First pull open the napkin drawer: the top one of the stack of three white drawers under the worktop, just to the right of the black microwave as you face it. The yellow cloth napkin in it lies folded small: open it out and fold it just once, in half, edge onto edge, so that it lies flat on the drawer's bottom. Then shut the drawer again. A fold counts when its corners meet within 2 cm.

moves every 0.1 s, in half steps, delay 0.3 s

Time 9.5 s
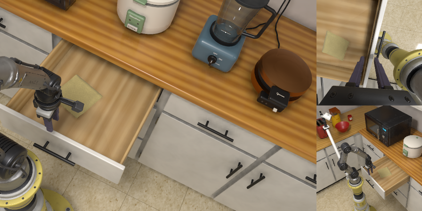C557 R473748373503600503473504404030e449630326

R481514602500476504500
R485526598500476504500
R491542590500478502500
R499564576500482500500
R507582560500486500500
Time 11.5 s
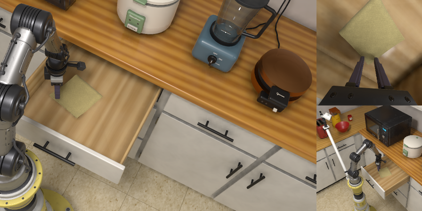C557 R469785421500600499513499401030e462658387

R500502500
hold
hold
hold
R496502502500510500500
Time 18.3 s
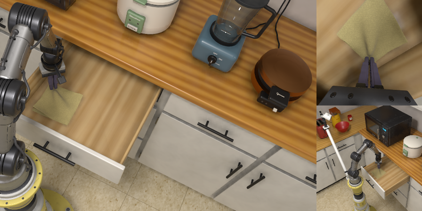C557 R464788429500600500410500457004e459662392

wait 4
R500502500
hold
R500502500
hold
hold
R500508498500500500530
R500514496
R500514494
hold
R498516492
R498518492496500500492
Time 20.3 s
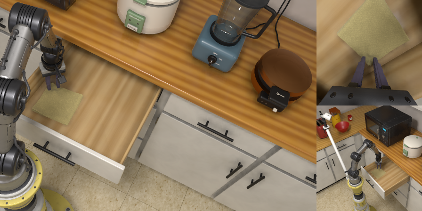C557 R464788429500600500410500457023e459662393

R500518492498500500496
hold
R498518492498500500497
hold
hold
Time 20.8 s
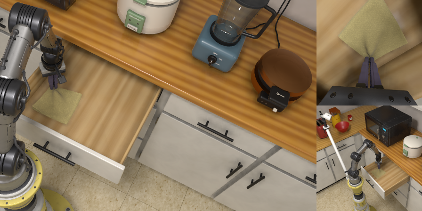C557 R464788429500600500410500457003e459662393

hold
R504502490498508500500
R512484486498516500500
R522462488500526500500
R530448490500534500500
R538446486500538500500
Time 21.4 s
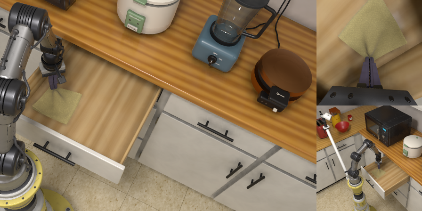C557 R464788428500600500409500458002e459662392

R544450482500540500500
R548458480500540500500
R548468480498538500500
R540476484498532500500
R530484488500524498500
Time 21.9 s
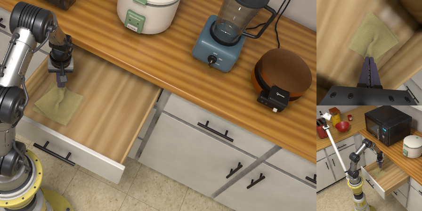C557 R473776424500600500401500488002e464653384

R518492494500514498500
hold
hold
hold
hold
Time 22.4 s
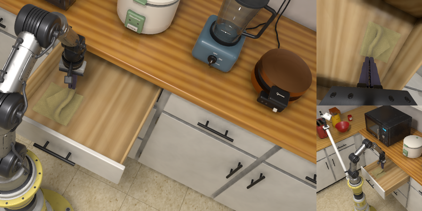C557 R482770420500600500401500514002e468649379

hold
R514496492500512500500
R532492486500526500500
R548490478500538500500
R560494473500546500500
R566504471500550500500
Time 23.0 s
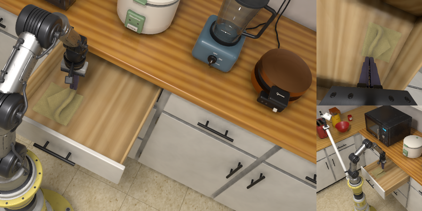C557 R485769419500600500402500521002e468649378

R568516471500552500500
R566528471500552498500
R562536473498550498500
R552542478500546498500
R542546482500540500500
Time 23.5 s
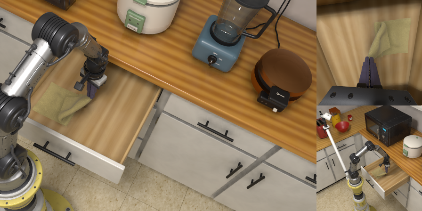C557 R501770412499600500421499561002e477649375

R530542486500532500500
R520536490500524498500
R514532494500518498500
R512530496500514500500
R508518498500508500500
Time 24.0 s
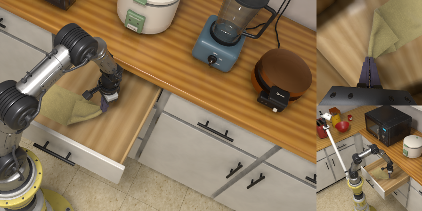C557 R513782407500600500449500586002e488657376

hold
hold
hold
R498500500500500500522
hold
hold
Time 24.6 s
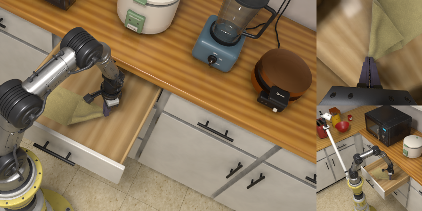C557 R515787406500600500456500590002e491661378

hold
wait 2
R500488500
R498468500
R494460502500490500500
R486468506500470500500
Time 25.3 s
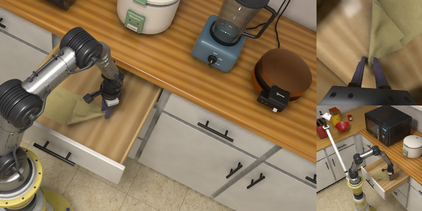C557 R515787406500600500456500590024e491661378

R478482506500452500500
R476490506500442500500
R474494506500438500500
R472494506500438500500
R472496508500438502500
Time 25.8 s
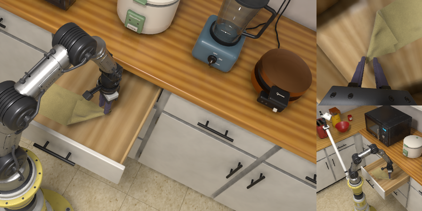C557 R512779407500600500439500579024e487655375

R472496508500438502500
R472496508500440500500
R472496508500440500500
R472496506500438500500
R472496506500438500500
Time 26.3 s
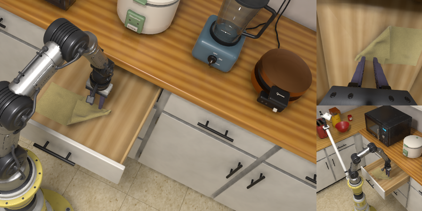C557 R505778409500600500405500532024e482654376

R474498508500440500500
R474498508500442500500
R476498506500450500500
R482498504500462502500
R490498502500476502500
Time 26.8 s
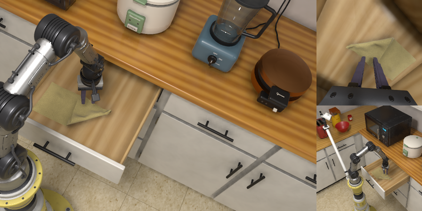C557 R497777411500600500403500475024e478652377

hold
hold
hold
R498500500502508492512
R498498502502518484500
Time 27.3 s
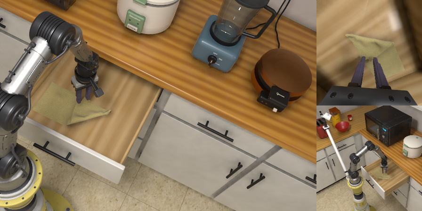C557 R493776412500600500415500447024e475652377

R496498502502526478500e466504490
R494498500502532474500e458510486
R494498500502536472500e456514488
R494498500504538470500e458516496
R494498502504540468500e458520504
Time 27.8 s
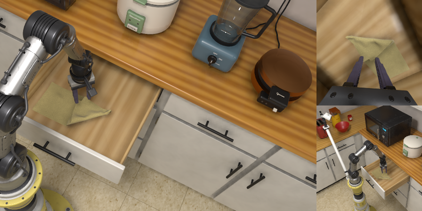C557 R493776412507600500411507455036e471652377

R494498502504542466500
R492502502504542466500
R488508502506540466500
R486514502504538468500
R486516502504536470500
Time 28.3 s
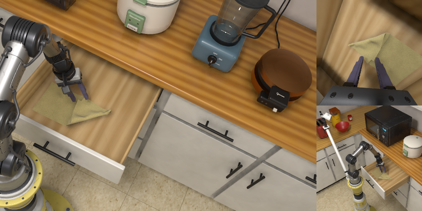C557 R491775412534594495407534487036e460657376

R488514502504530476500
R490510502502522482500
R494506502500514490500
hold
hold
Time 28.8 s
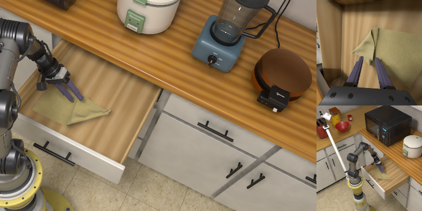C557 R487779413558579481424561522036e451668384

hold
R506510500
R512520498
R516520496
R518512496
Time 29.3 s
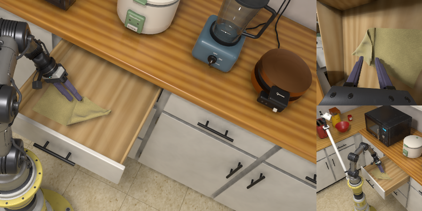C557 R487779413560576478428564526036e449671387

R516506496
R514504496
R510502498
R504500500500500500492
R502496500
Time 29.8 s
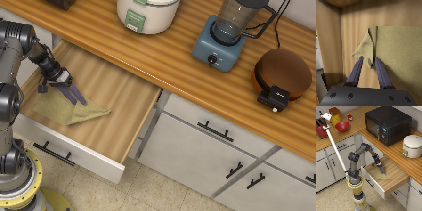C557 R491783412560577477428564526036e452673388

R502494500500500500492
R500496500500500500492
R500500498500500500492
R500500500500500500492
R500500500500500500494
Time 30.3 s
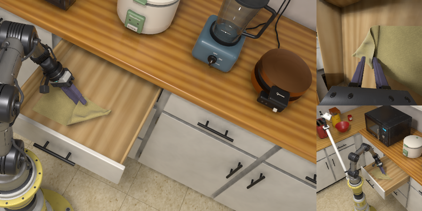C557 R492783412560577477428564526020e453673388

R500500500500500500495
hold
R500500500500500500497
hold
hold
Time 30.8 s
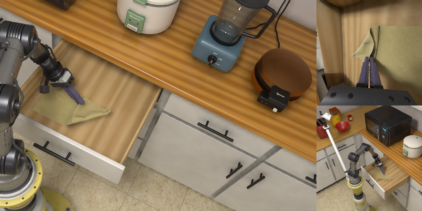C557 R492783412560577477428564526003e453673388

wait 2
R502490496510506502500
R504480492520514506500
R508472488528524510500
R512466480534530512500
R516466474536534516500
R518470468536536518500
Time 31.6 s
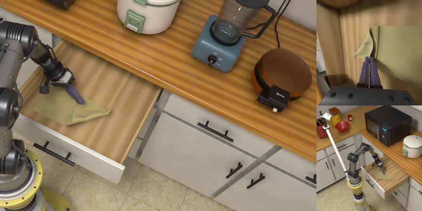C557 R492780411558579480428561534002e454669384

R522474464534536518500
R524480458532538518500
R526490456532538520500
R526498456530538520500
R526506454528540522500
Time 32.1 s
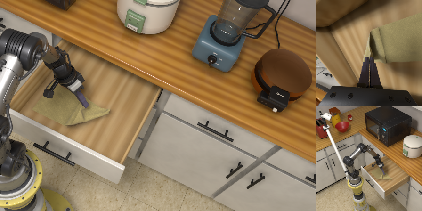C557 R496773405543590492437536568002e460657366

R524512456524538524500
R520514466518530520500
R514514478512522514500
R510514482510520512500
R510514482510518512500
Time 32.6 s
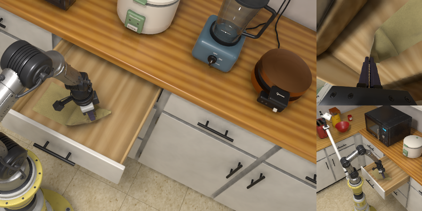C557 R504772392522597508466500594002e468650354

R514518480512522514500
R516528476514530518500
R514532476514534520500
R510532482510532516500
R508530486506530512500
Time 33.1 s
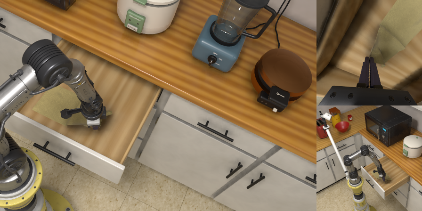C557 R507776386511598516487486598002e477649354

R506530488504526508500
R504524492502520506500
R502510496500510502500
hold
R500500500
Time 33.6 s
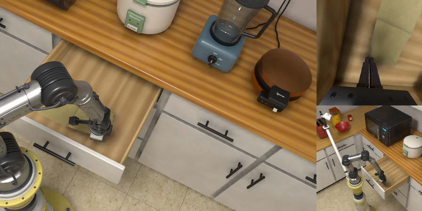C557 R510785381503597522518477596002e481659349

hold
R500500500500500500520
R500500500
hold
hold
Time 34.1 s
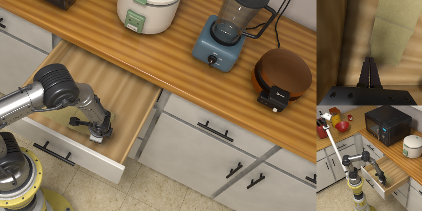C557 R511786380503597522522478595002e481660349

hold
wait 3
R500502496492498502500
R498504490484496502500
R498504486478496502500
R498504482478496502500
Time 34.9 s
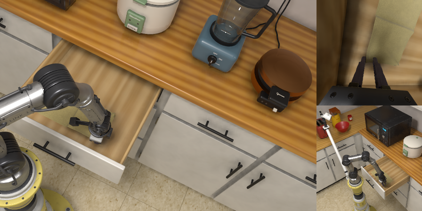C557 R511786380503597522522478595022e481660349

R496506476480494502500
R496500476486494502500
R498474486490496502500
R504452502494496500492
R514454532498484500500
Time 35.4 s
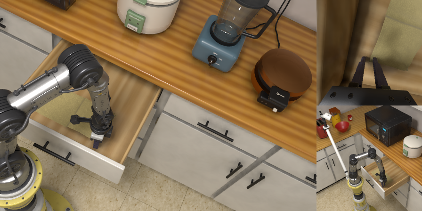C557 R510788375500600503518497598022e492655360

R523472556500472500494
R527488570500466500500
R529498576500462500500
R531502578500462500500
R531502576500462500500
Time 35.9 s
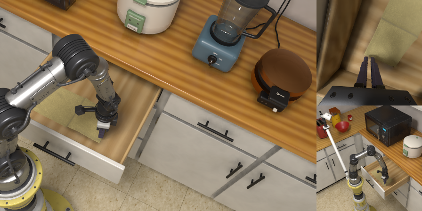C557 R513778382500600500502500600009e490649362

R527504568500464500500
R521510556500470500503
R514524536502482500503
R508534520502492500496
R502536508
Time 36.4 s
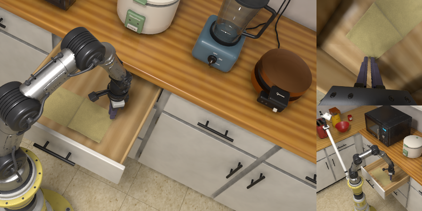C557 R521779402500600499468501595009e492655372

R500530504
R500524500
R500518500
hold
R500506498500500500510
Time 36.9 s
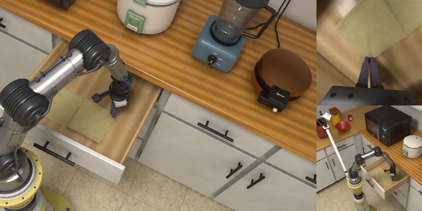C557 R522787406500600500463500593005e496662378

hold
hold
hold
R498506498500500500512
hold
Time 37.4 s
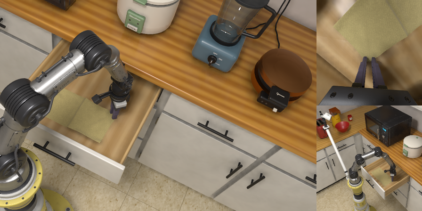C557 R522788406500600500463500593014e496663378

hold
hold
R498484496
R496458494498502500494
R492432488500508500496
R482416476500514500500
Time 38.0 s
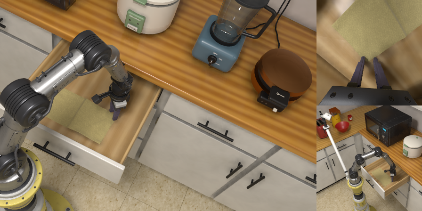C557 R522788406500600500463500593026e496663378

R472412466502520500500
R464414458502524500500
R458420450500526500500
R454428446500526500500
R443444439502530500500
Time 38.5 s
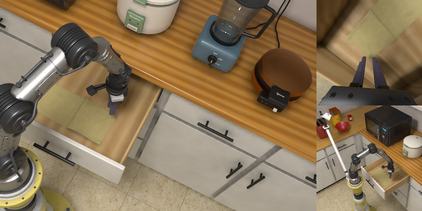C557 R517768400501600501474499597020e488649369

R437458433502532500500
R433474429502532500500
R429486427500530500500
R427492427500530502500
R427492427502530502500
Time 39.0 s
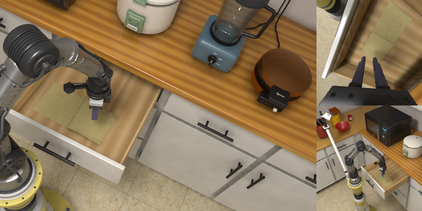C557 R503752384502600503501497600022e471634350

R427492427502532500500
R431498431500530500500
R445522444500522500500e456514452
R464550462500516500500e490524488
R482570482
